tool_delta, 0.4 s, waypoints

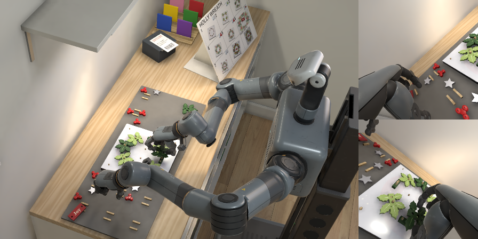R 37 1423 1148, 0 100 -1, -92 0 39, 23, tips 17 19 108, 26 73 110, 6 45 64, -13 42 57. L -133 1389 936, 0 100 0, 89 0 -45, 33, tips 17 -13 123, 27 -80 125, 6 -44 75, -13 -40 67. Base. Camera 1486, 5 73 68, 100 -7 0

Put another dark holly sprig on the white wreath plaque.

R509493505500499515485t501506499i499493498m500499500r500499501 L501500500500500500499t500500500i500500499m500500501r500500501 B500500500
